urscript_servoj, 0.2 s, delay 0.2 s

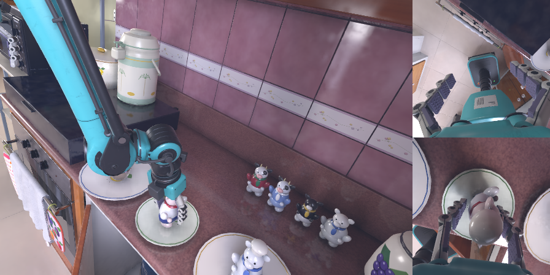R joints 70 35 160 9 76 -32, 230 -614 48, 22 -17 -96, -63 -78 0, 66. L joints -26 19 108 0 90 26, 503 -56 291, 0 0 -100, 0 -100 0, 116. Torso joints 206. Camera -249 -570 560, 86 -17 -48, -9 -98 20
servoj([1.2206, 0.6111, 2.7918, 0.1489, 1.3285, -0.5562]) # right
rq_move(110) # right
servoj([-0.4581, 0.3273, 1.8823, 0.0001, 1.5705, 0.4585]) # left
rq_move(0) # left
set_torso([0.206])

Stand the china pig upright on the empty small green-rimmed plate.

servoj([1.2202, 0.6113, 2.7910, 0.1481, 1.3302, -0.5555]) # right
rq_move(22) # right
